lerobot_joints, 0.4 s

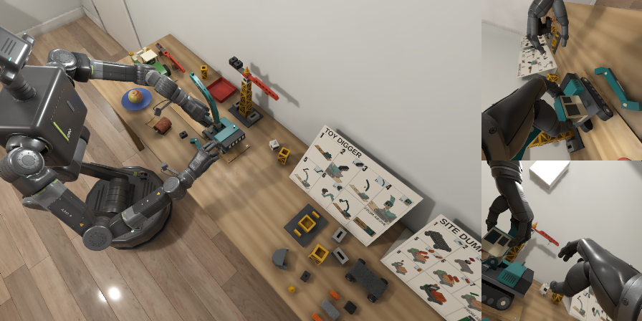R joints 40 31 -39 88 -59 13 105, 623 -69 179, 61 61 -50, 36 35 86, 54, tips 15 12 124, 24 82 126, 6 81 126, -10 40 66, -21 39 59. L joints 58 24 -47 104 30 -83 -7, 574 104 166, 37 33 -86, -66 75 1, 49, tips 14 -14 124, 23 -77 125, 6 -77 125, -10 -43 56, -22 -42 51. Torso joints 255. Base. Camera 707 -659 1138, 2 49 -87, 100 -3 0
{"right_j1.pos": 40.4, "right_j2.pos": 31.1, "right_j3.pos": -39.0, "right_j4.pos": 88.2, "right_j5.pos": -58.5, "right_j6.pos": 13.0, "right_j7.pos": 105.4, "right_grip.pos": 56, "right_thumb_x.pos": 15.1, "right_thumb_y.pos": 12.3, "right_thumb_z.pos": 124.2, "right_index_x.pos": 24.0, "right_index_y.pos": 81.6, "right_index_z.pos": 125.6, "right_middle_x.pos": 6.0, "right_middle_y.pos": 81.0, "right_middle_z.pos": 125.9, "right_ring_x.pos": -9.9, "right_ring_y.pos": 39.9, "right_ring_z.pos": 65.9, "right_little_x.pos": -21.4, "right_little_y.pos": 38.9, "right_little_z.pos": 59.4, "left_j1.pos": 58.0, "left_j2.pos": 24.5, "left_j3.pos": -46.7, "left_j4.pos": 103.6, "left_j5.pos": 30.3, "left_j6.pos": -83.3, "left_j7.pos": -7.3, "left_grip.pos": 51, "left_thumb_x.pos": 14.4, "left_thumb_y.pos": -13.6, "left_thumb_z.pos": 124.1, "left_index_x.pos": 23.3, "left_index_y.pos": -77.1, "left_index_z.pos": 125.0, "left_middle_x.pos": 6.2, "left_middle_y.pos": -77.2, "left_middle_z.pos": 125.1, "left_ring_x.pos": -10.3, "left_ring_y.pos": -43.0, "left_ring_z.pos": 55.9, "left_little_x.pos": -22.0, "left_little_y.pos": -41.8, "left_little_z.pos": 50.6, "t1.pos": 255.1, "forward.pos": 0.0, "left.pos": 0.0, "turn_left.pos": 0.0}

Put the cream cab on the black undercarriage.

{"right_j1.pos": 40.3, "right_j2.pos": 31.1, "right_j3.pos": -38.9, "right_j4.pos": 88.2, "right_j5.pos": -58.5, "right_j6.pos": 13.0, "right_j7.pos": 105.3, "right_grip.pos": 56, "right_thumb_x.pos": 15.2, "right_thumb_y.pos": 12.4, "right_thumb_z.pos": 124.2, "right_index_x.pos": 24.0, "right_index_y.pos": 82.0, "right_index_z.pos": 125.6, "right_middle_x.pos": 6.0, "right_middle_y.pos": 81.1, "right_middle_z.pos": 125.8, "right_ring_x.pos": -9.9, "right_ring_y.pos": 39.8, "right_ring_z.pos": 65.8, "right_little_x.pos": -20.6, "right_little_y.pos": 39.0, "right_little_z.pos": 59.4, "left_j1.pos": 56.4, "left_j2.pos": 23.3, "left_j3.pos": -47.8, "left_j4.pos": 99.6, "left_j5.pos": 28.3, "left_j6.pos": -78.5, "left_j7.pos": -8.2, "left_grip.pos": 35, "left_thumb_x.pos": 15.2, "left_thumb_y.pos": -35.6, "left_thumb_z.pos": 120.1, "left_index_x.pos": 22.5, "left_index_y.pos": -66.2, "left_index_z.pos": 123.2, "left_middle_x.pos": 5.5, "left_middle_y.pos": -65.1, "left_middle_z.pos": 122.0, "left_ring_x.pos": -10.5, "left_ring_y.pos": -43.3, "left_ring_z.pos": 55.8, "left_little_x.pos": -21.5, "left_little_y.pos": -41.8, "left_little_z.pos": 50.5, "t1.pos": 255.1, "forward.pos": 0.0, "left.pos": 0.2, "turn_left.pos": 0.0}
